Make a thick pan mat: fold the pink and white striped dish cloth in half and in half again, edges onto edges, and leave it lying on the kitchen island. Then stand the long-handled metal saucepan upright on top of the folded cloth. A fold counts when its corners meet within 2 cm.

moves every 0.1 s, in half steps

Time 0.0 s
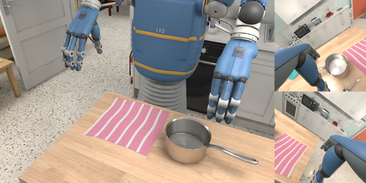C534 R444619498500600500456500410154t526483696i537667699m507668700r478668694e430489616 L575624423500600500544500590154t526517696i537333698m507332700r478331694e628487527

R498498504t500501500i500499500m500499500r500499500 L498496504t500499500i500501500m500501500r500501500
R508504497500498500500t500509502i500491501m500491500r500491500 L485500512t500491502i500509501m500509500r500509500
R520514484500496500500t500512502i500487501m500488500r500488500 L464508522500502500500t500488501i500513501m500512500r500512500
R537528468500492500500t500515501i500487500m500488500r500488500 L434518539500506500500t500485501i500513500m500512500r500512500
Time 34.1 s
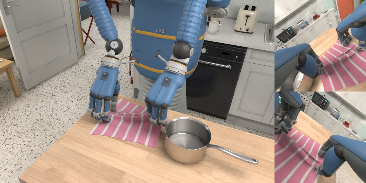C534 R468676467500600500465500406054t526535698i537614700m507615700r478615694e439528563 L522667446500600501556499583000t526438698i536416701m508419698r478419694e575505514

R501506506t500505500m500495500r500494500
Rt500505500i500494500m500495500r500494500
Rt500505500i500494500m500495500r500494500
Rt500505500i500494500m500495500r500494500
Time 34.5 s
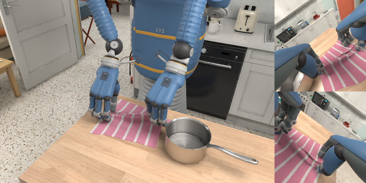C534 R468676467500600500465500406042t526540698i537608700m507608700r478607694e439528563 L522667446500600501556499583000t526438698i536416701m508419698r478419694e575505514

R501504508t500505500i500494500m500495500r500494500
Rt500505500i500494500m500495500r500494500
Rt500505500i500494500m500495500r500494500
R501506506t500505500i500493500m500495500r500494500
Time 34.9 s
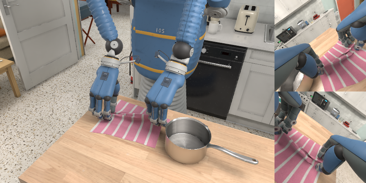C534 R468676467500600500465500406030t526546698i537602700m507601700r478599694e439528563 L522667446500600501556499583000t526438698i536416701m508419698r478419694e575505514

Rt500505500i500493500m500495500r500494500
Rt500506500i500493500m500495500r500494500
Rt500506500i500493500m500495500r500494500
Rt500506500i500493500m500495500r500494500
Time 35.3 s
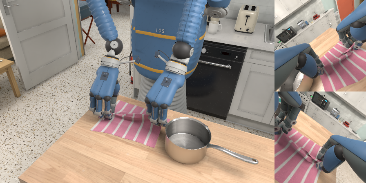C534 R468676467500600500465500406016t527553698i537593700m507595700r478591694e439528563 L522667446500600501556499583000t526438698i536416701m508419698r478419694e575505514

Rt500506500i500493500m500495500r500494499
R501504508t500506500i500492499m500495500r500494499
Rt500506499i500492499m500495499r500494500
R501506508t500507499i500497499m500494500
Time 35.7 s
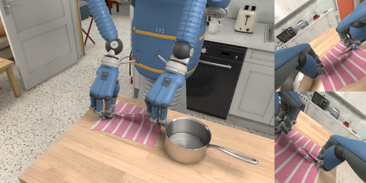C534 R468676467500600500465500406005t526557699i537587701m507588700r478583694e439528563 L522667446500600501556499583000t526438698i536416701m508419698r478419694e575505514

Rt500502499m500495500
Rm500495500
Rt500502500i500498500m500499500
Rt501512497i500493498m500498499
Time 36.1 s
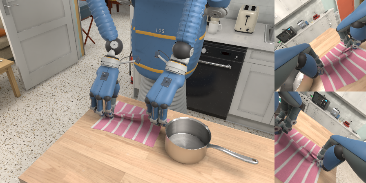C534 R468676467500600501465500406000t526560698i537585700m507583700r478581694e439528563 L522667446500600501556499583000t526438698i536416701m508419698r478419694e575505514

R501504506t503524492i499487495m500495497
Rt504534487i499481492m501491495
hold
hold
hold
hold
hold
R500506504
hold
hold
R501504506
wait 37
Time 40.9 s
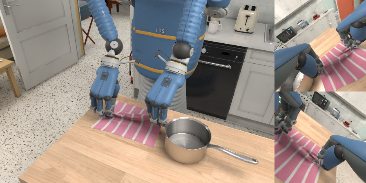C534 R468676467500600500465500406000t526562698i537584700m508583699r478581694e439528563 L522667446500600501556499583000t526438698i536416701m508419698r478419694e575505514

hold
hold
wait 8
R501494506
R503484508t503526490i499486494m500495497r500503500
